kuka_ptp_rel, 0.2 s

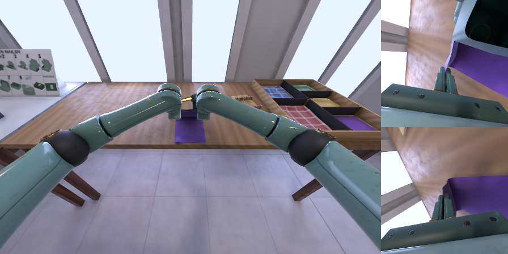R joints 88 14 -72 78 57 -87 -1, 732 -48 96, 72 4 -69, -69 3 -72, 2. L joints 88 16 -71 79 58 -88 -1, 733 61 97, 72 -3 -70, -70 -4 -71, 2. Torso joints 190. Base. Head 0 42. Camera 219 0 449, 74 0 -67, 0 -100 0

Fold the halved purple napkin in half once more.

R: PTP_REL {A1 -0.94, A2 0.92, A3 -0.01, A4 2.60, A5 1.23, A6 -2.05, A7 1.54}
R: GRIP(0.0)
L: PTP_REL {A1 -1.16, A2 0.86, A3 -0.21, A4 2.77, A5 0.51, A6 -1.84, A7 1.98}
L: GRIP(0.0)
